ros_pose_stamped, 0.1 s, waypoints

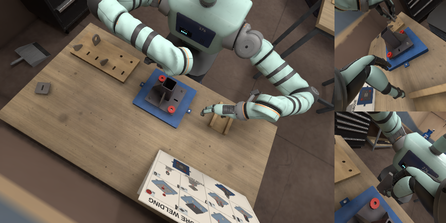R 368 -31 160, 4 -21 -98, -96 -27 2, 0, tips 12 32 104, 17 45 105, 3 46 105. L 436 252 117, 0 0 -100, -34 94 0, 70, tips 13 2 105, 18 -81 106, 3 -81 105. Base. Camera 716 111 690, -32 -5 -95, -49 87 12
right_pose: {position: {x: 0.3680, y: -0.0313, z: 0.1600}, orientation: {x: 0.792, y: -0.601, z: 0.080, w: 0.073}}
right_gripper: {position: 0.0004}
right_thumb: {thumb_x: 0.0121, thumb_y: 0.0322, thumb_z: 0.1042}
right_index: {index_x: 0.0171, index_y: 0.0446, index_z: 0.1052}
right_middle: {middle_x: 0.0027, middle_y: 0.0458, middle_z: 0.1047}
left_pose: {position: {x: 0.4356, y: 0.2521, z: 0.1175}, orientation: {x: -0.174, y: 0.985, z: -0.001, w: 0.001}}
left_gripper: {position: 0.0700}
left_thumb: {thumb_x: 0.0127, thumb_y: 0.0018, thumb_z: 0.1045}
left_index: {index_x: 0.0177, index_y: -0.0809, index_z: 0.1056}
left_middle: {middle_x: 0.0032, middle_y: -0.0808, middle_z: 0.1054}
base: {forward: 0.0000, left: 0.0000, turn_left: 0.000}

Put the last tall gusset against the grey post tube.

right_pose: {position: {x: 0.3618, y: 0.0314, z: 0.1631}, orientation: {x: 0.751, y: -0.651, z: 0.073, w: 0.077}}
right_gripper: {position: 0.0000}
right_thumb: {thumb_x: 0.0154, thumb_y: 0.0556, thumb_z: 0.0930}
right_index: {index_x: 0.0164, index_y: 0.0295, index_z: 0.0981}
right_middle: {middle_x: 0.0035, middle_y: 0.0395, middle_z: 0.1014}
left_pose: {position: {x: 0.4350, y: 0.2511, z: 0.1180}, orientation: {x: -0.174, y: 0.985, z: -0.001, w: 0.001}}
left_gripper: {position: 0.0702}
left_index: {index_x: 0.0177, index_y: -0.0807, index_z: 0.1057}
left_middle: {middle_x: 0.0032, middle_y: -0.0806, middle_z: 0.1054}
base: {forward: 0.0008, left: 0.0000, turn_left: 0.000}
